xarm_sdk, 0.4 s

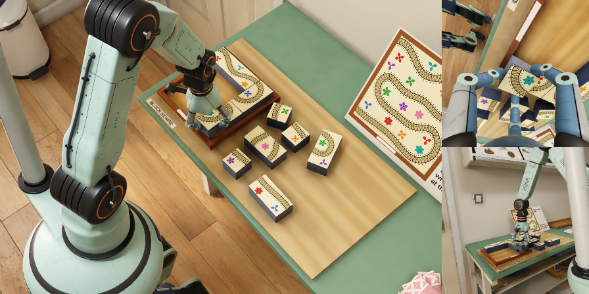R 347 107 81, 4 0 -100, 100 2 4, 54, tips 0 -29 146, 33 19 146, -33 18 146. Base. Camera -105 -651 1345, 28 45 -85, 78 -62 -7
arm.set_servo_cartesian([347.2, 106.8, 80.8, 177.7, 0.1, 91.4])
arm.set_gripper_position(321)
arm.move_thumb(0.0, -29.0, 145.5)
arm.move_index(33.3, 18.6, 146.2)
arm.move_middle(-32.6, 18.2, 146.2)
base.move(0.0, 0.0, 0.0)

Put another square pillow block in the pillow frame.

arm.set_servo_cartesian([351.0, 106.7, 77.1, 177.7, 0.1, 90.9])
arm.set_gripper_position(230)
arm.move_thumb(0.0, -26.2, 144.2)
arm.move_index(8.2, 14.4, 138.2)
arm.move_middle(-7.7, 15.0, 138.3)
base.move(-0.2, 0.2, 0.0)
